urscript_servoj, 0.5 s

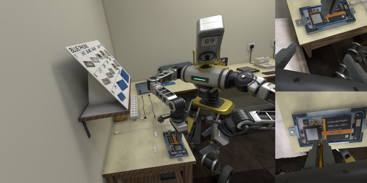R joints 94 -3 -94 68 -85 88 100, 458 80 63, 0 0 -100, -49 -87 0, 9. L joints 50 71 -51 122 94 -61 -23, 407 189 67, 25 -56 -79, -92 -40 0, 107. Torso joints 331. Base. Camera 899 425 612, -51 -75 -41, -77 62 -17
servoj([1.6344, -0.0539, -1.6350, 1.1917, -1.4862, 1.5282, 1.7497]) # right
rq_move(234) # right
servoj([0.8724, 1.2457, -0.8958, 2.1322, 1.6435, -1.0641, -0.4101]) # left
rq_move(6) # left
set_torso([0.331])
set_base([0.000, 0.000, 0.0000])

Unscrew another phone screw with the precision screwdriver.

servoj([1.6383, -0.0441, -1.6440, 1.1704, -1.4798, 1.5238, 2.0738]) # right
rq_move(255) # right
set_base([0.000, 0.000, -0.0001])
